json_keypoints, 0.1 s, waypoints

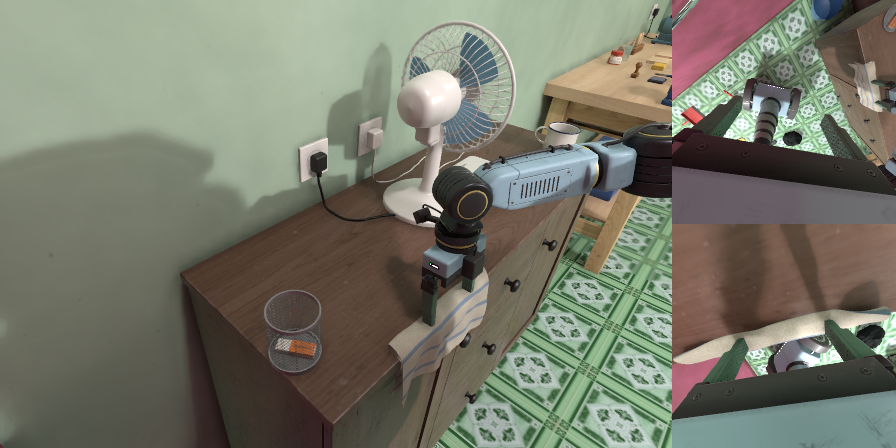R 418 -484 815, -7 7 -99, -74 -68 0, 108. L 421 -31 1201, 0 0 -100, 0 -100 0, 110. Camera 626 23 1337, -1 -81 -58, -100 0 2
{"right": {"points": [426.7, -492.5, 934.3, 464.8, -440.4, 814.7, 370.9, -526.8, 815.2]}, "left": {"points": [420.5, -31.1, 1321.1, 420.7, -96.2, 1201.2, 420.6, 33.8, 1201.1]}}

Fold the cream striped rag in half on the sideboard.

{"right": {"points": [428.0, -490.5, 933.0, 464.8, -440.5, 812.2, 370.5, -526.4, 815.2]}, "left": {"points": [420.8, -31.3, 1321.0, 421.0, -96.4, 1201.1, 420.8, 33.6, 1201.0]}}
